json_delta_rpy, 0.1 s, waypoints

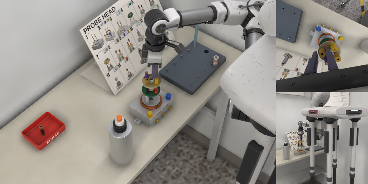R 605 20 191, 0 0 -100, -66 75 0, 23. Base. Camera -97 766 1258, 48 -45 -76, -70 -72 -1

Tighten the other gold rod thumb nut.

{"arm": {"position": {"x": 0.5, "y": -0.7, "z": -1.3}, "rotation": {"roll": 0.0, "pitch": 0.0, "yaw": 13.0}, "grip": 0.10}, "base": {"forward": 0.5, "left": 0.4, "turn_left": 0.0}}
